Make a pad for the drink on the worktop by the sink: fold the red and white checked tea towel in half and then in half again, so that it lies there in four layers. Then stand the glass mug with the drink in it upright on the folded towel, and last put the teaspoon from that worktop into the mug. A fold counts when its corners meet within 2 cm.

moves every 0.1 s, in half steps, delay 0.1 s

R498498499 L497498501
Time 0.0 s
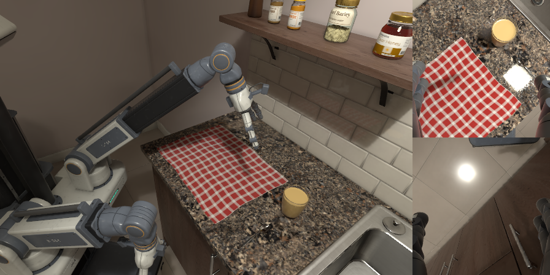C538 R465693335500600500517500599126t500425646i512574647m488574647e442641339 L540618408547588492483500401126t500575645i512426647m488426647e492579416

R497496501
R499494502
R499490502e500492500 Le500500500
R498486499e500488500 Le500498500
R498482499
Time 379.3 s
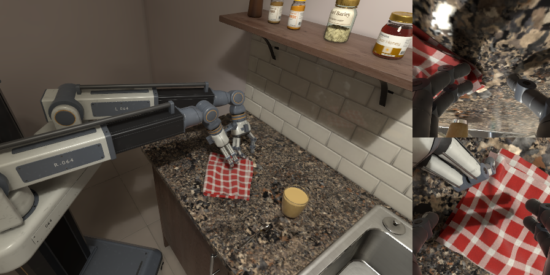C538 R523675445538591516543498410105t500438645i512560647m488560647e479619421 L545684455523589461581505558042t500540645i512479647m488483646e507627472

R503498490486492488500
R505500491487492486500
R504500493489492487500
R503502495490492490500
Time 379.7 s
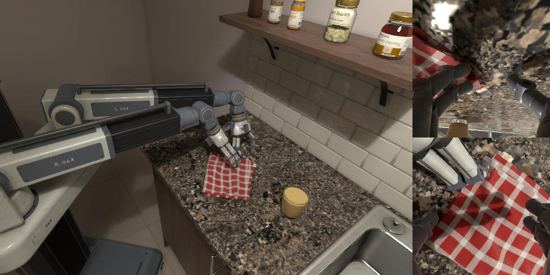C538 R525675443545589510547486413105t500438645i512560647m488560647e476620422 L545684455523589461581505558042t500540645i512479647m488483646e507627472

R503506495492496493500
R505508496497498496500
R505508498
R507508499
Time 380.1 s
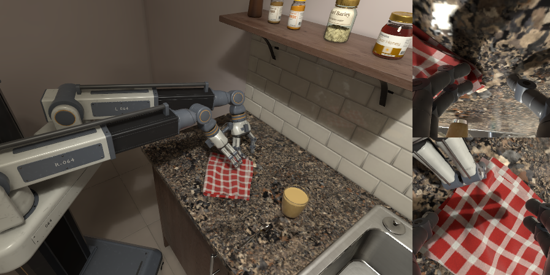C538 R526677442549587508549480415105t500438645i512560647m488560647e475622423 L545684455523589461581505558042t500540645i512479647m488483646e507627472

R506510501
R504510500
R503506499
hold
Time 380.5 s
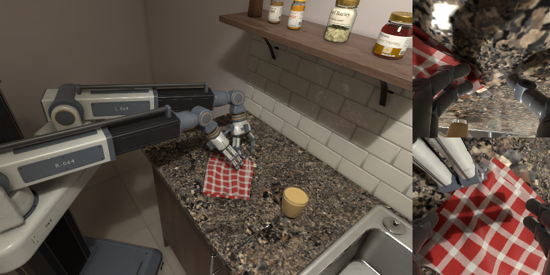C538 R527679442549587508549480415105t500438645i512560647m488560647e477624423 L545684455523589461581505558042t500540645i512479647m488483646e507627472

hold
hold
R498504504
R498510508
R499512506
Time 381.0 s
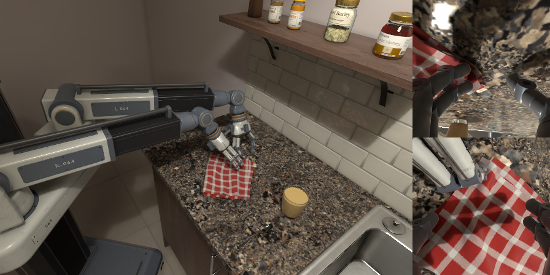C538 R527680443549587508549480415105t500438645i512560647m488560647e477625424 L545684455523589461581505558042t500540645i512479647m488483646e507627472

R499510502 L500502500
R499508497
R499504497 L503502499
R499504497 L505502498
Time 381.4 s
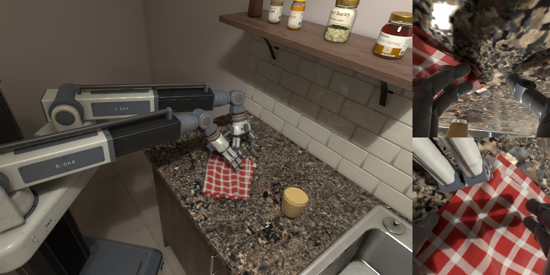C538 R527682443549587509549481415105t500438645i512560647m488560647e477627424 L545684455523589461581505558042t500540645i512479647m488483646e507627472

L508502498
L508502498
L508502498
L508502498
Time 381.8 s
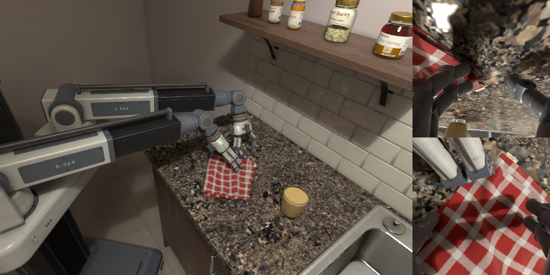C538 R527683443549587509549481415105t500438645i512560647m488560647e477627424 L546684455523589461581505558042t500540645i512479647m488483646e508627472

Rt500501501 L510502499
L510502499
L508502498
hold
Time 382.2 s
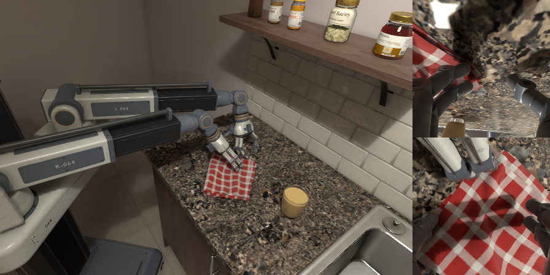C538 R527682443548587509549481415105t500438646i512560647m488560647e477627424 L548684455523589461581505558042t500540645i512479647m488483646e510627472

hold
L501502498
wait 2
L501498498
L501496498
L501496498
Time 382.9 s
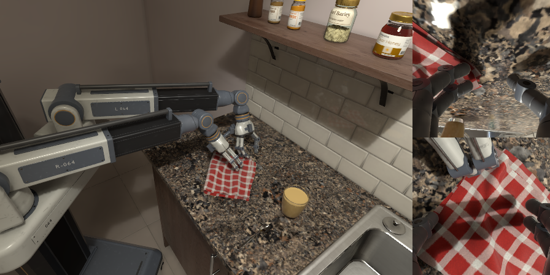C538 R527682443548587509550482415105t500438646i512560647m488560647e477627423 L548684455523589461581505558042t500540645i512479647m488483646e510626472

L504496497
L505496498
L505496498
L504498497
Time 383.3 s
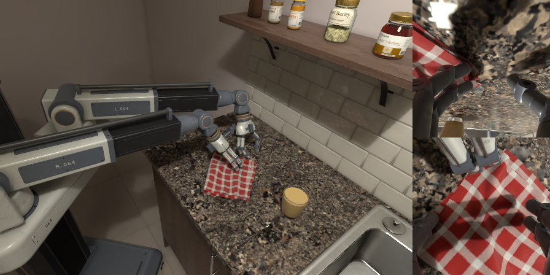C538 R527682443548587509550482415105t500438646i512560647m488560647e477626423 L550683455523589461581504558042t500540645i512479648m488483646e511626472

Rt500502500 L504498497
L505498498
L505496498
L504496500
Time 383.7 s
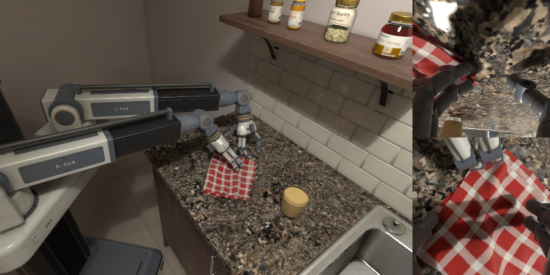C538 R527683443548587509550482415105t500438645i512560647m488560647e477627424 L551684454523589461581504558042t500540645i512480648m488483646e513626471

L503498499
L503498499
hold
hold
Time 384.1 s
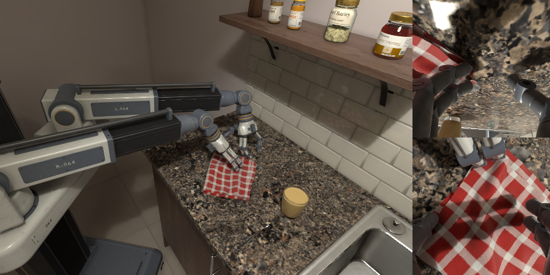C538 R527683443548587509550482415105t500438645i512560647m488560647e477627424 L552684454523589461581504558042t500540645i512480648m488483646e513626471

hold
L498500499
L500500500
L502500501
L503498499
Rt500502501 L504498497
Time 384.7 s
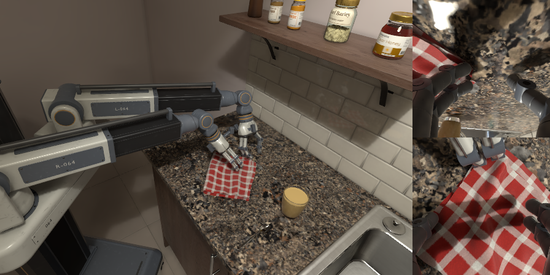C538 R527683443548587509550482415105t500438645i512560647m488560647e477627424 L552684455523589461581504558042t500540645i512480648m488483646e514627472

L505498498
L505498498
L505498498
L505498498
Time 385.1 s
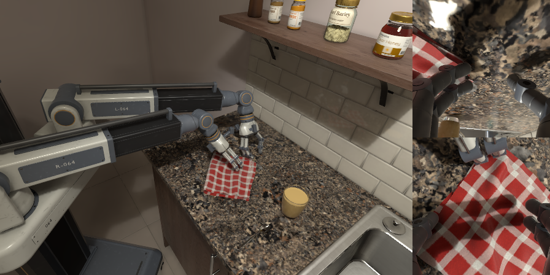C538 R527683443548587509550482415105t500438646i512560647m488560647e477627423 L553684454523589461581504558042t500540645i512480648m488483646e515627472

hold
L501496498
hold
hold
hold
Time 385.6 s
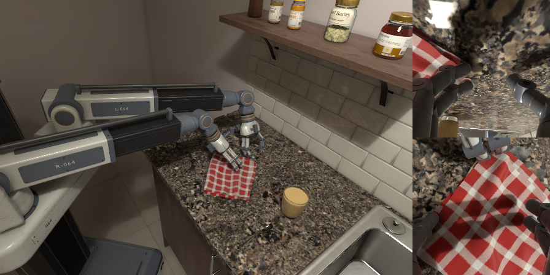C538 R527683443548587509550482415105t500438646i512560647m488560647e477626423 L554684454523589461581504558042t500540645i512480648m488483646e516626471

R500494500 L498488499
R499486502 L496480500
R496484503496500498500t500501500 L486480501
R494486503t500499500 L475484500
R493492505 L466490500
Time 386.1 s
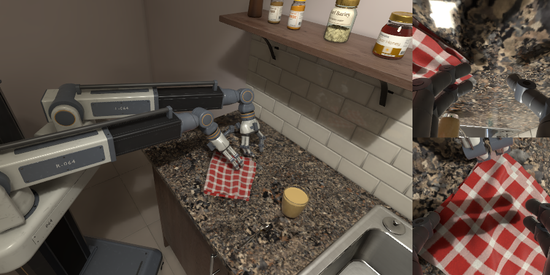C538 R527681444549587508550480415103t500440646i512560647m488560647e476625425 L552681455523589461581504558042t500540645i512480648m488483646e513624472

R491498504 L464494499
R492502502 L470498500
R495506502 L480504498
R497508501 L489506499
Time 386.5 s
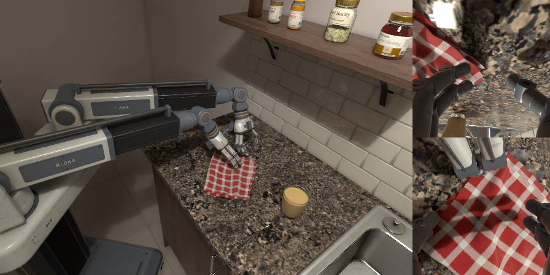C538 R526681445549587508549480415104t500439646i512560647m488560647e475625426 L546680455524589461581504558042t500540645i512480648m488483646e507624471

R498510499 L494508499
R498506499 L496508498
R499506497t500499499 L496510498
L500506500
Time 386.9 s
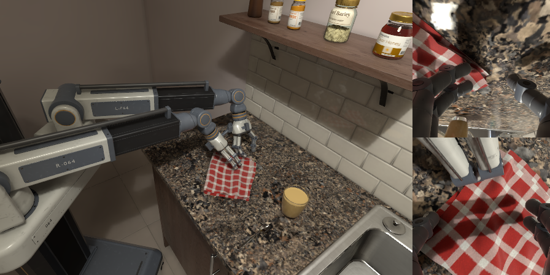C538 R525682445549587508550480415104t500439646i512560647m488560647e476626425 L545683455523589461581504558042t500540645i512480648m488483646e507626471

L503504499
L505500498
L505500498
L505500498
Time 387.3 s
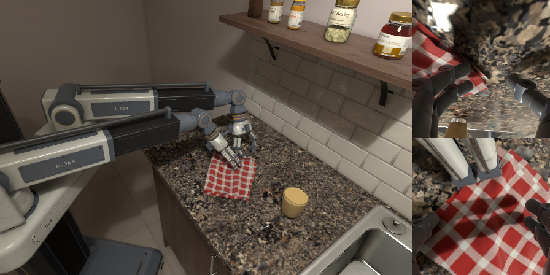C538 R526682445549587509549481415105t500439645i512560647m488560647e476627425 L546684455523589461581504558042t500540645i512480647m488483646e508626472

L505500498
L508500498
Rt500499501 L508500498
L508500498
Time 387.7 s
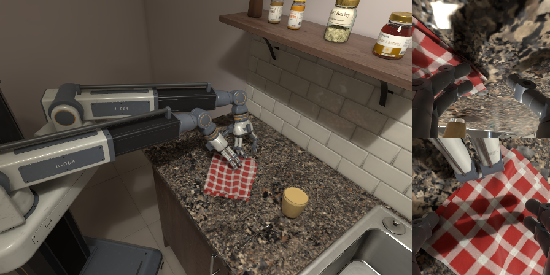C538 R526683445549587509549481415105t500439645i512560647m488560647e476627425 L547684454523589461581504558042t500540645i512479647m488483646e510626472

L505498498
R498504499
L501500498
hold
hold
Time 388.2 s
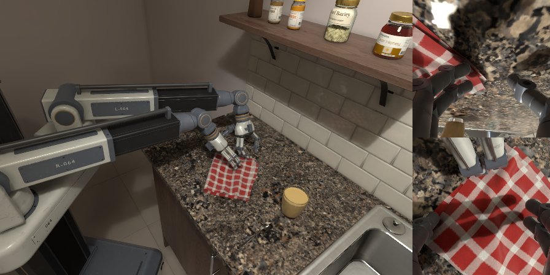C538 R525682445549587509549481415104t500439646i512560647m488560647e476626425 L548684454523589461581504558042t500540645i512479647m488483646e510626471

R498492499t500498499 L500490500
R499480497 L498482499
R502468496 L496476498
R501468489t500501500 L494474499
R504480475 L492480498
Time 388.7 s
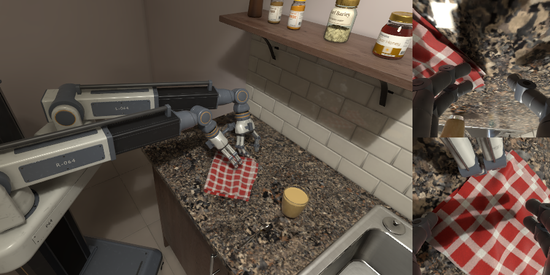C538 R526678445549587508550480415106t500437645i512560647m488560647e476622425 L548680454523589461581504558042t500540645i512480648m488483646e510623471

R508490464 L492486498
R511498458 L492488498
R509502462 L494490499
R508510473 L494492499
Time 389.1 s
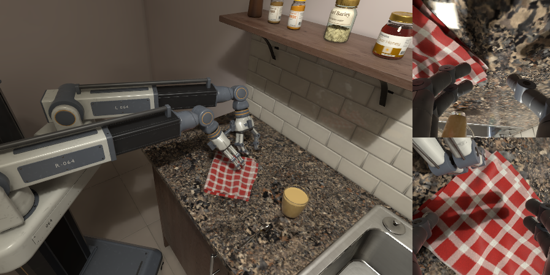C538 R528677437549587508550480416105t500438645i512560647m488560647e477622418 L547678454523589461581504558042t500540645i512480648m488483646e509621471

R505518487
R500520496
R497516496
R493510496 L495496497
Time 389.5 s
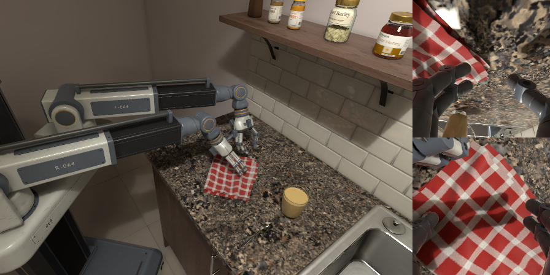C538 R529681435549587508550480416105t500438645i512560647m488560647e478626417 L547678454523589461581504558042t500540645i512480648m488483646e508621471

R487506495 L491496495
R480502496 L490496493
R476502494 L490496493
R476502494 L490496493
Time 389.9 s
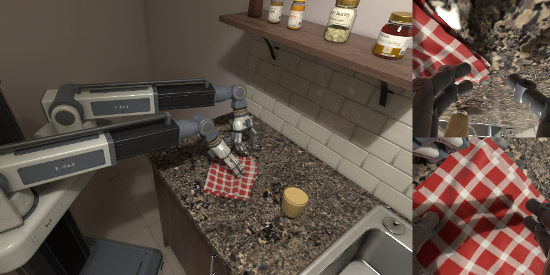C538 R527682434549587508549480415104t500439645i512560647m488560647e475626416 L545677453523589461581504558042t500540645i512480648m488483646e507621470

R475502496 L489496492
R475502496t500499500 L489496492
R475500496 L490496493
R478496495 L490496493
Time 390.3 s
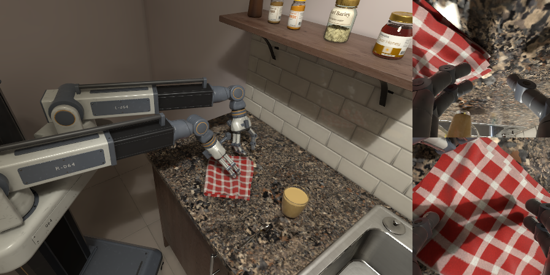C538 R522682433549587508549481415104t500439645i512560647m488560647e471626414 L543677452523589461581504558042t500540645i512480648m488483646e505621469

R481492494 L492496493
R489480494
R497466494
R499462493
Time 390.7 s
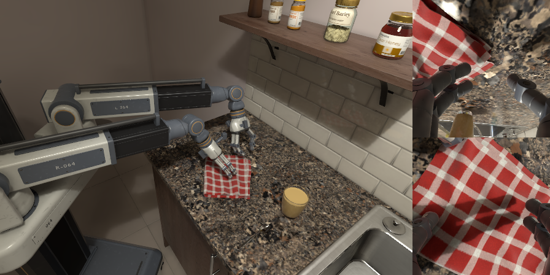C538 R519680432549587508549480415105t500438645i512560647m488560647e468623413 L543677451523589461581504558042t500540645i512480648m488483646e504621468

R499466493
R499478497
hold
hold
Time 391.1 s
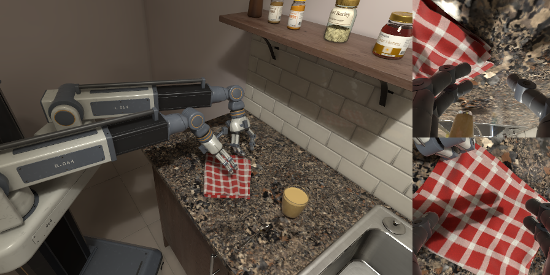C538 R520674431549587508549480415105t500438645i512560647m488560647e469620413 L543677451523589461581504558042t500540645i512480648m488483646e504621468

hold
R502494496507504504500t500509500i500492500m500491500
R506492497513506509500t500512500i500488500m500488500
R509492496517508511500t500511500i500488500m500488500
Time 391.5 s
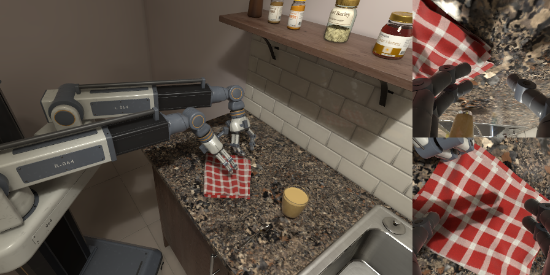C538 R520674431546588511548485414092t500445646i512554647m488554647e471619412 L543677451523589461581504558042t500540645i512480648m488483646e504621468

R509492496517508511500t500507500i500488500m500488500
R508490498517508511500t500504500i500488500m500488500
R508490498517508511500t500504500i500488500m500488500
R507492495517508511500t500506500i500488500m500488500
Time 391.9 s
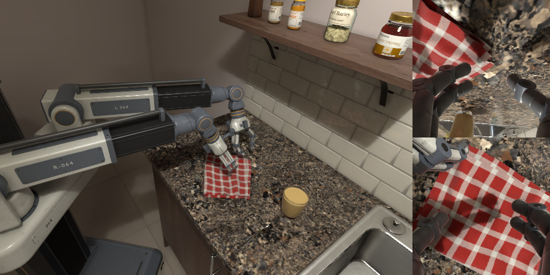C538 R522673431539590519543500410071t500452646i512540647m488540647e476617407 L543677451523589461581504558042t500540645i512480648m488483646e504621468

R507492495517506511500t500508500i500488500m500488500
R507492495515506510500t500509500i500488500m500488500
R508492498515508510500t500511500i500488500m500488500
R508492498518508510500t500512500i500488500m500488500
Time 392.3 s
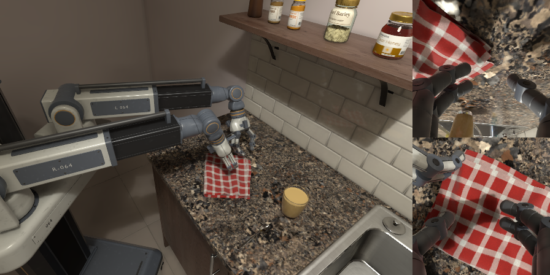C538 R524672431533590527537514408048t500462646i512527647m488527647e481616403 L543677451523589461581504558042t500540645i512480648m488483646e504621468

R507492495518508510500t500512500i500488500m500488500
R507492495517508511500t500512500i500495500m500495500
R509494496517508511500t500512500i500495500m500495500
R510494499513506509500t500512500i500496500m500497500
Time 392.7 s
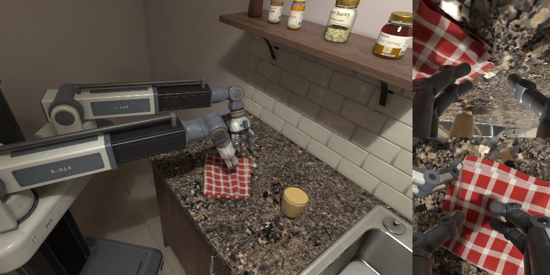C538 R526670430528589537530529409024t500476646i512517647m488517647e486616398 L543677451523589461581504558042t500540645i512480648m488483646e504621468

R513496498510504507500t500502499i500496499m500496499
R515498497t500503500i500498500m500498500
R518500496t500503499i500498499m500498499
R520500497t500508498i500496499m500496499
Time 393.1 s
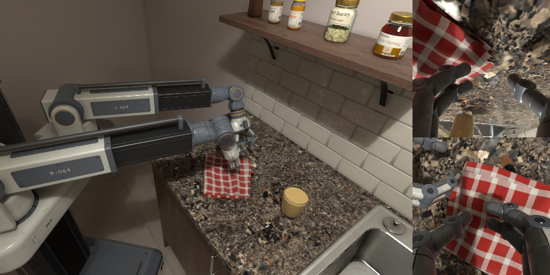C538 R530671430525588540527533410015t500482645i512514646m488514646e491616396 L543677451523589461581504558042t500540645i512480648m488483646e504621468

R520502497t500501500i500499500m500499500
R520502497t500503499i500497499m500497499
R520502497t500499501i500502501m500502501
R520502497t500500501
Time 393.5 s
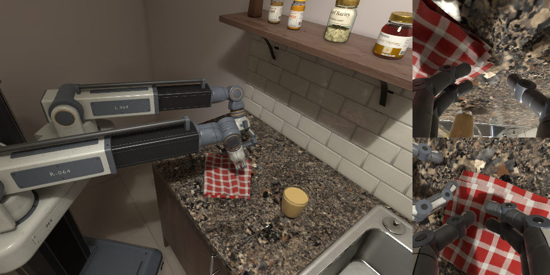C538 R535672430525588540527533410009t500486644i512512646m488512646e496617396 L543677451523589461581504558042t500540645i512480648m488483646e504621468

R520502497
R520500497
R520500497
R520502497
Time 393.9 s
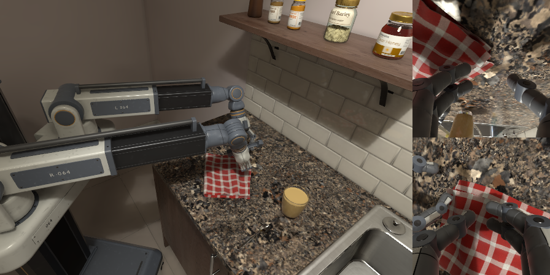C538 R540673429525588540527533410011t500485645i512514647m488514647e501618396 L543677451523589461581504558042t500540645i512480648m488483646e504621468

R519502499
R517504498
R514508499
R510510499
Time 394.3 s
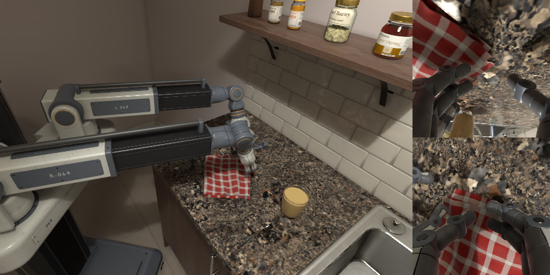C538 R544674429525588540527533410012t500485645i512514647m488514647e505619396 L543677451523589461581504558042t500540645i512480648m488483646e504621468

R508510498
R508512498
R508512498
hold
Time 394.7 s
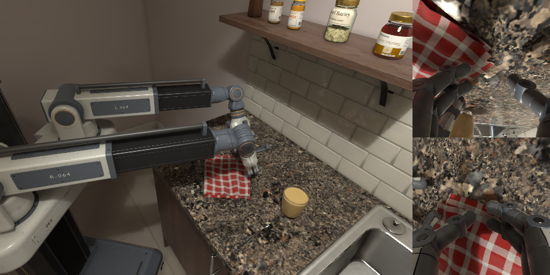C538 R546678429525588540527533410012t500485645i512514647m488514647e507622396 L543677451523589461581504558042t500540645i512480648m488483646e504621468

hold
R498496499 L496496498
hold
R497498501 L498498499
R502506505 L502504501
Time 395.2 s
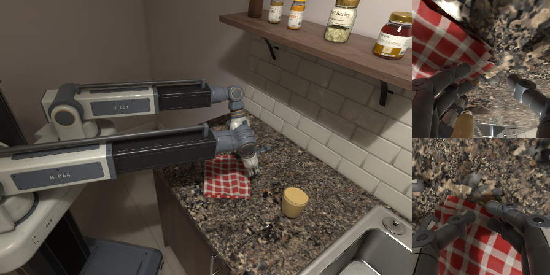C538 R546678429525588540527533410012t500485645i512514647m488514647e507622396 L543677451523589461581504558042t500540645i512480648m488483646e504621468

R504516509 L506510501
R504518509 L508512502
R502514505 L504512502
R499512502 L502510501
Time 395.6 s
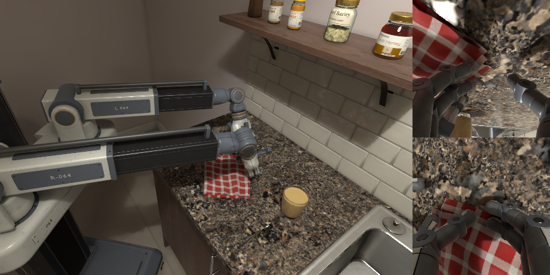C538 R548682431525588540527533410012t500485645i512514647m488514647e509626398 L544680452523589461581504558042t500540645i512480648m488483646e506623469

R497510501 L500510500
R498506499 L498510499
L497508501
R498500499 L497506501
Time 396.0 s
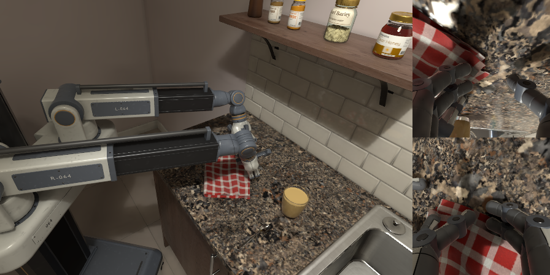C538 R548684431525588540527533410011t500485645i512514647m488513646e509627398 L544683452523589461581504558042t500540645i512480648m488483646e506626469

Rm500502501 L497506501
L498502504
Rm500503501 L498500508
L497500510
